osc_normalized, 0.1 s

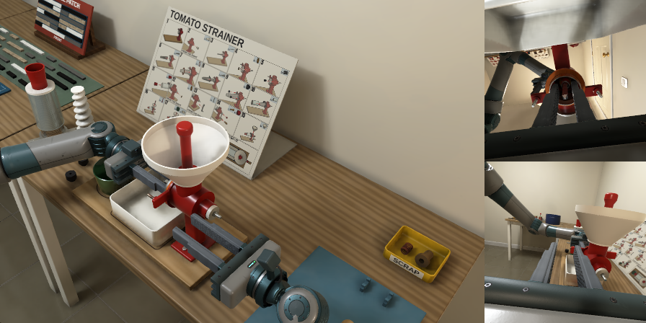R 487 -54 218, 0 100 -1, 100 0 0, 35. L 588 96 154, -1 -100 0, 100 -1 0, 25. Base. Camera 93 -508 888, 58 49 -65, 65 -76 2

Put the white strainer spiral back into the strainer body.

[0.000, 0.000, 0.000, 0.000, 0.000, 0.000, 0.46, 0.001, 0.120, -0.002, 0.000, 0.000, 0.000, 0.60, 0.000, 0.000, 0.000]
